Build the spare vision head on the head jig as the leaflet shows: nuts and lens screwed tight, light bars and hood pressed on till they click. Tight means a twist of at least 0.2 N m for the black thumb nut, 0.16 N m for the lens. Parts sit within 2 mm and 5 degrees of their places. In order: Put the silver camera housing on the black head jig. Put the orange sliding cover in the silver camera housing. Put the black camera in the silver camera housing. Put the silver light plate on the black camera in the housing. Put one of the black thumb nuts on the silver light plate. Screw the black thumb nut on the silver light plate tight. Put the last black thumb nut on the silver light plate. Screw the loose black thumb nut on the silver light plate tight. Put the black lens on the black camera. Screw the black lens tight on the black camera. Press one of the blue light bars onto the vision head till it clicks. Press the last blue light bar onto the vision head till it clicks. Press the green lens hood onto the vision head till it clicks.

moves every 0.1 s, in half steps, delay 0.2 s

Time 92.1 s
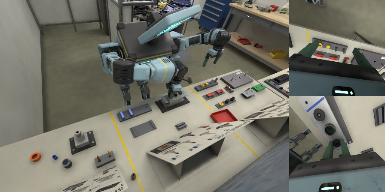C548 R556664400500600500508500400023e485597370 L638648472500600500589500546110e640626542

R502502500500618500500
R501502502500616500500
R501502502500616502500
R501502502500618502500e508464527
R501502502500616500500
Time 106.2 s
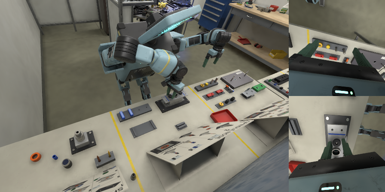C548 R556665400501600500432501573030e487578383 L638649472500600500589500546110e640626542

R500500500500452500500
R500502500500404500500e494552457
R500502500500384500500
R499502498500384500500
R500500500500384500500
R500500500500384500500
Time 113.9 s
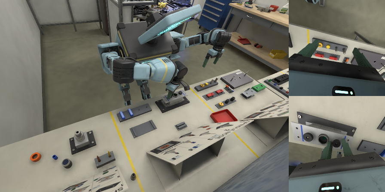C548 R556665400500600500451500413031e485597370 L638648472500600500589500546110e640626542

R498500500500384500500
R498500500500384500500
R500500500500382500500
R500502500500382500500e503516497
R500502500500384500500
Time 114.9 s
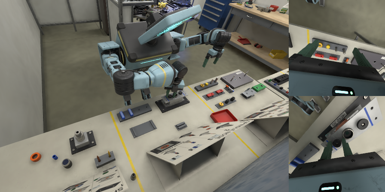C548 R556665400501600500600499509031e485610366 L638648472500600500589500546110e640626542

R502500500500390500500
R500500500500386500500e502512499
R500500502500384500500
R500500502500386500484
R500502500502422500500
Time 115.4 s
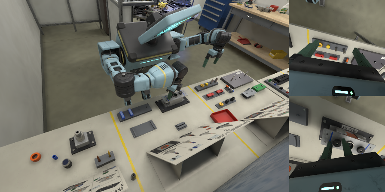C548 R556665400500600500552500586031e486612366 L638649472500600500589500546110e639626542

R500500498500468500500
hold
hold
hold
R500500500500546500500
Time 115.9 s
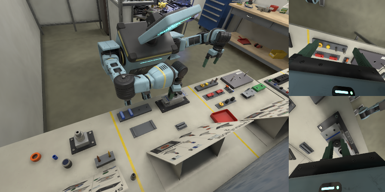C548 R556665400500600500486500599024e486615365 L638649472500600500589500546110e640626542

R500500500500592500500e496486501
R500500500500608500500
R500500500500608500500
R500500500500606500500e495478503
R500500500500608500500
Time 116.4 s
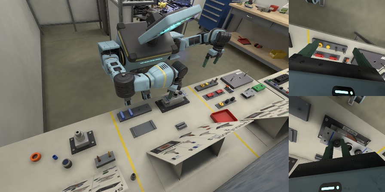C548 R556665400500600500548500588024e486613366 L638649472500600500589500546110e640626542

R500500500500610500500
R500500500500608500500
R500500500500608500500
R500500500500608500500e497476505
R500500500500608500500
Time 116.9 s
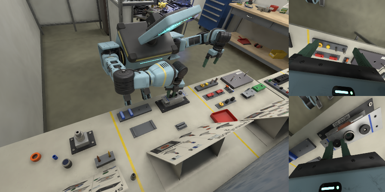C548 R556665400500600500600500506024e485608367 L638649472500600500589500546110e640627542

R500500500500608500500
R500500500500608502500
R500500500500608502500e500476508
R500500500500608500500
R500500500500608500500
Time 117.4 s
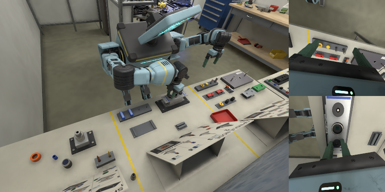C548 R556665400500600500558500419024e485603368 L638649472500600500589500546110e640626542

R500500500500608500500e501470513
R500500500500610500500
R500498500500608500500
R500498502500608500500
R500498502500608500500e504470517
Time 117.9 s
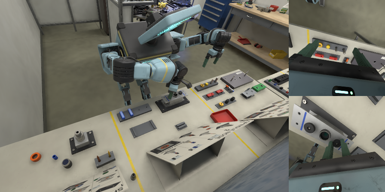C548 R556665400500600500462500408024e485596371 L638649472500600500589500546110e640626542

R500498502500608500500
R501498502500608500500
R501498502502608500500e504464524
R501498502502608500500
R501498502500608500500
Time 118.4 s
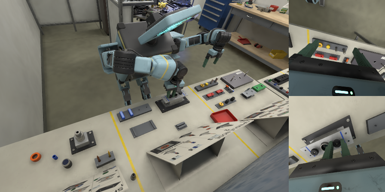C548 R556666400500600500401500483024e485588375 L638649472500600500589500546110e640626542

R501498502500610502500
R500498500500602502500
R500498500500564500500
R500498500500526500500
hold
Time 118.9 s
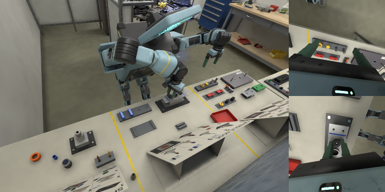C548 R556666400500600500428500570023e487579382 L638649472500600500589500546110e640626542

hold
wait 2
R498498500500510500500
R498498500500516500500
R498498500500514500500
R500498502
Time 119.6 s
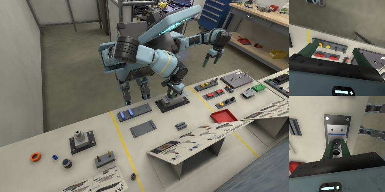C548 R556666400500600500432500574023e487578383 L638649472500600500589500546110e640626542

hold
hold
R500498502500502500515
R500498502500502500507
hold
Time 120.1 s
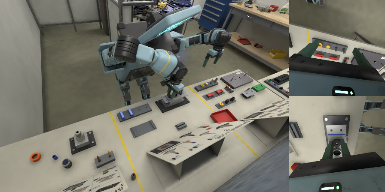C548 R556666400500600500438500578023e487578384 L638649472500600500589500546110e640626542

hold
hold
hold
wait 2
R504478501500492500500
R515458506500480500500
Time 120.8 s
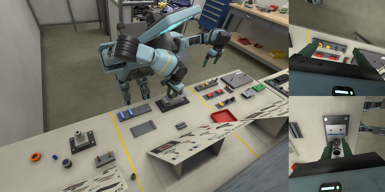C548 R556665400500600500438500579030e487577384 L638649472500600500589500546110e640626542

R540466520500464500500
R564486533500450500500
R572498534500448500500
R565502531500454500500
R544514521500464500500
